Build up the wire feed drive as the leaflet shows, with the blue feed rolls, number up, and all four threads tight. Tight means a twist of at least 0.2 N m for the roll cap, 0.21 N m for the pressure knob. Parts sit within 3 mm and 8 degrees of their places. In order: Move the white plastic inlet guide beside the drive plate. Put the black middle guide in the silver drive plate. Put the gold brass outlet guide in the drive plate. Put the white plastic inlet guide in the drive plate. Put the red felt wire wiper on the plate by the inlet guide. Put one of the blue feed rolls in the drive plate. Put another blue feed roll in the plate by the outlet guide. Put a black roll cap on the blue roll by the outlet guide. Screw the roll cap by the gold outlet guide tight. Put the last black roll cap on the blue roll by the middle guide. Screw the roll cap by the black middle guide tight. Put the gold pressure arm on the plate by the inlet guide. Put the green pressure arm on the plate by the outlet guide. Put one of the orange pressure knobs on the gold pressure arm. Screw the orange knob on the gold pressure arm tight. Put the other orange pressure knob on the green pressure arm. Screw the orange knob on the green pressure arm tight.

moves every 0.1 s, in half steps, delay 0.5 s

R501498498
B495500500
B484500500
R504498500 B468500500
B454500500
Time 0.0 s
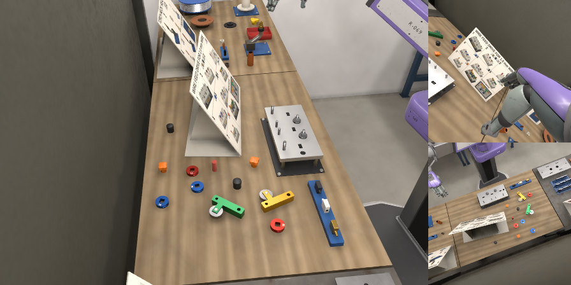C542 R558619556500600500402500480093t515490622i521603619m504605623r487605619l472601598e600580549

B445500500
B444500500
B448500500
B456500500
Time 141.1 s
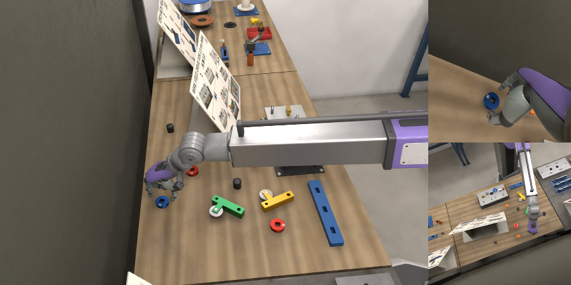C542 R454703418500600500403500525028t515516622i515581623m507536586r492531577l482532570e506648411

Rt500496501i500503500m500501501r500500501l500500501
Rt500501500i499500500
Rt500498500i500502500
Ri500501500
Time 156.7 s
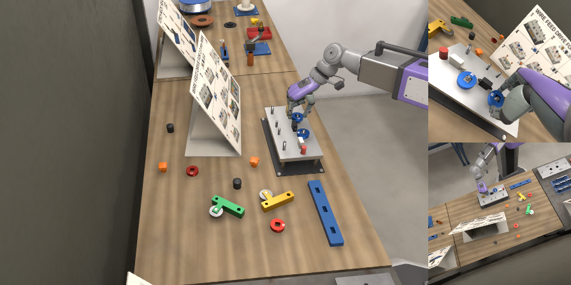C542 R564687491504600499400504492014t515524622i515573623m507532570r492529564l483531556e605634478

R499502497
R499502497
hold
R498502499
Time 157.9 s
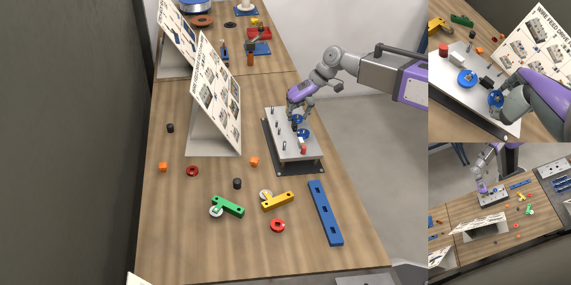C542 R564689491504600499400504492014t515524622i515573623m507532570r492529564l483531556e605635478

Rt500505499i500495500r500500499
Rt500499500i500500499r500500499l500500499
Rr499500500l499500500
Rt500499500i500501500r499500500l500500501
Rr500500501l500500501
Rt500498500i500502500r501500500l501500500
Rt500494500i500505500m500500503r500500503l500500502
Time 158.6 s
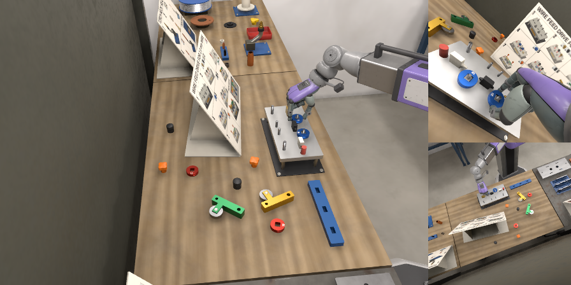C542 R564689491504600499400504492015t515523622i515574623m507532570r493529564l483531556e605635478

Rt500493500i500506500m500501506r499501505l500499506
Rm500503512r499501505l500500510
Rr499503506l500500505
Rm500501504r500502505l500502508
Rm499501503r500501503
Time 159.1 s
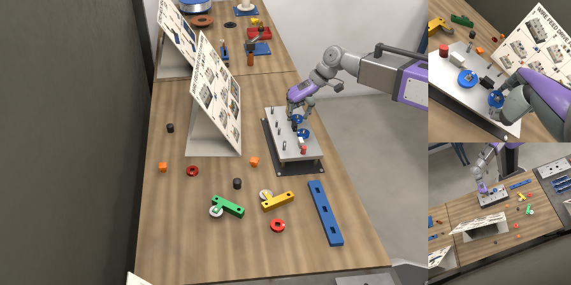C542 R564689491504600499400504492018t515520622i515576623m507532570r493529565l483531556e605635478

Rm499501503r500500502l500501505
Rm500501503r500500502
Rm500501503l500501502
R500494500m500501503r500500501
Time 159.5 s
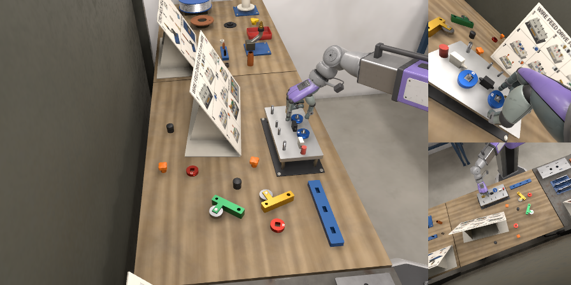C542 R564689491504600499400504492028t515514622i515581623m507534581r491531573l482531564e605635478

R500484500
R500470500
R498452499
R494444494
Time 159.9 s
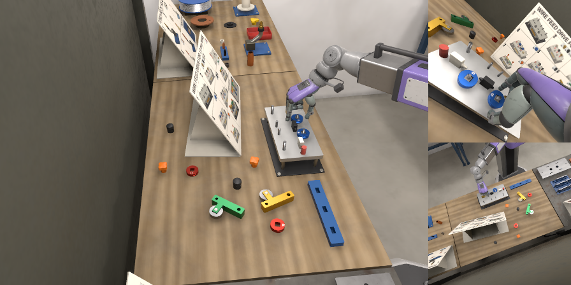C542 R564689491504600499400504492029t515514622i515581623m506535584r492531577l482532570e605635478

R484446484
R470458468
R453476451501500503500
R442490437
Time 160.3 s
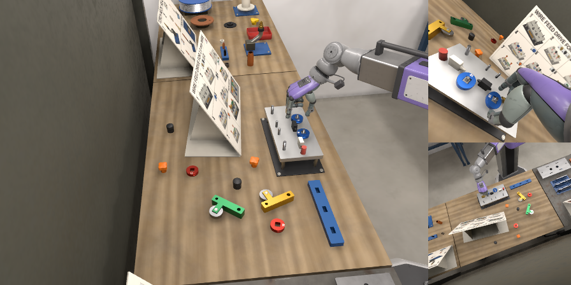C542 R564684491504600499400504492029t515514622i515581623m506536587r492531578l482532570e605630478

R438494433501500503500
R437494434501500503500
R438494435500500504500
R442496437
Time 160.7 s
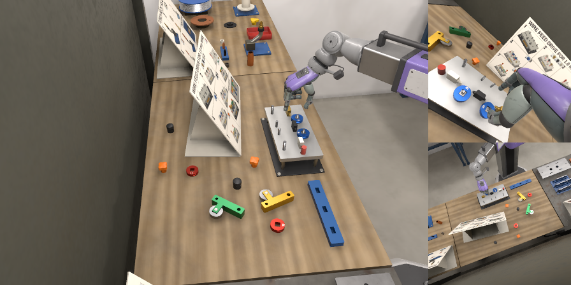C542 R558675485503600499400503492029t515514622i515581623m506536587r492531578l482532570e600624473

R442498437
R442504437501500503500
R443512436
R446520435
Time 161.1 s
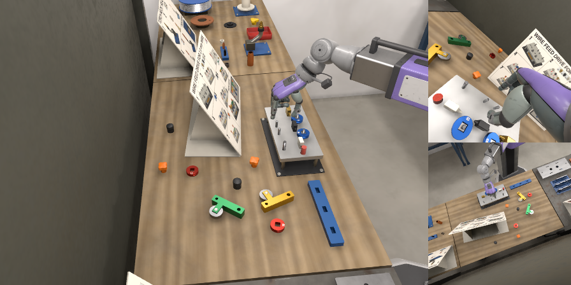C542 R546674472502600500400502492029t515514622i515581623m506536587r492531578l482532570e591623462

R446524435
R444526434
R443526436
R443524436
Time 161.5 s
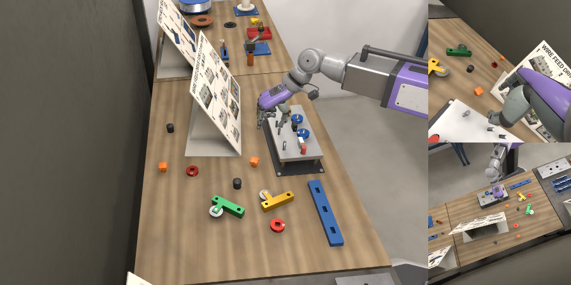C542 R534675460501600500400501492029t515514622i515581623m506536587r492531578l482532570e581624451

R443524436
R445528439
R455538450
R470548464
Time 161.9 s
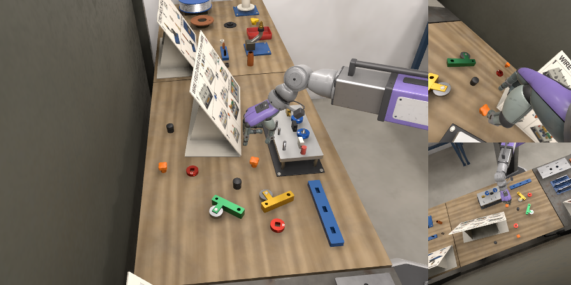C542 R522681447501600500400501492029t515514622i515581623m506536587r492531578l482532570e572628441

R485554482
R496550495
R502538501
R503522499
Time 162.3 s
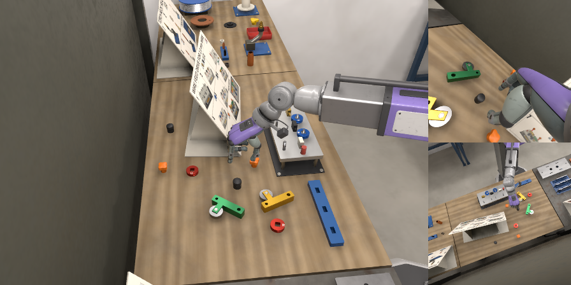C542 R511687435501600500400501492029t515514622i515581623m506536587r492531578l482532570e562634432

R503510499
hold
hold
hold
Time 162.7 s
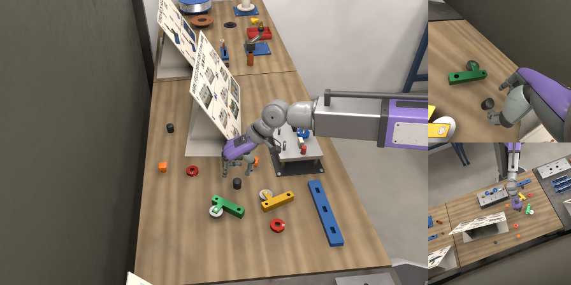C542 R509697433500600500400501492029t515514622i515581623m506536587r492531578l482532570e560642430

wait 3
R502498501
hold
hold
R502502501i500502500
R503506499t500504500i500499500
R503512499i500495500
R503514499i500491500
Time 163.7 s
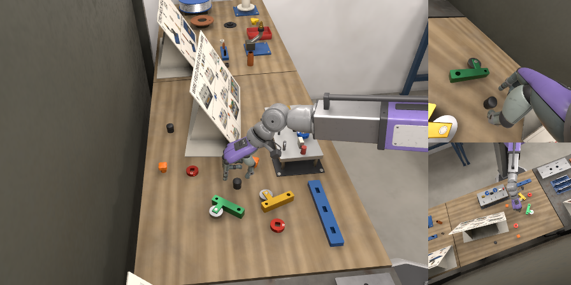C542 R510698433500600500400500492029t515514622i515581623m506536587r492531578l482532570e560644430

R503516499i500498500
R503516499i500499500
R501512498t500501500i500497500
R500508500t500502500
Rt500504500
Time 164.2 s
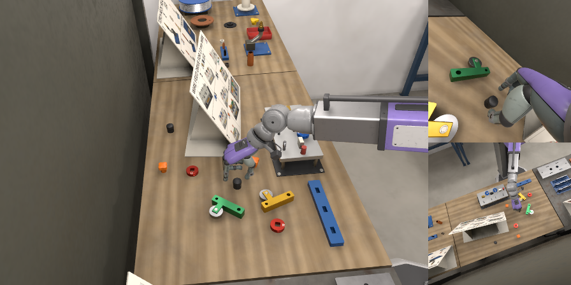C542 R510700432500600500400500492025t515517622i515578623m506536587r492531578l482532570e560645430

Ri500495499
Rt500502500i499500500
hold
hold
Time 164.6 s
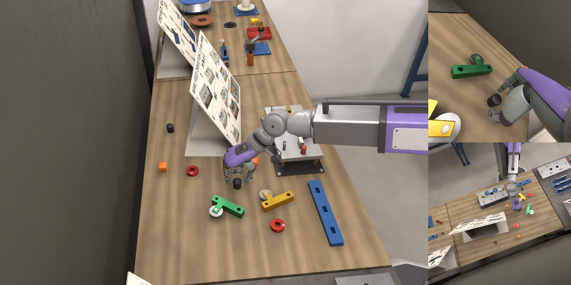C542 R510703432500600500400500492021t515519622i515574623m506536587r492531578l482532570e560648430

Ri500501500
hold
hold
hold
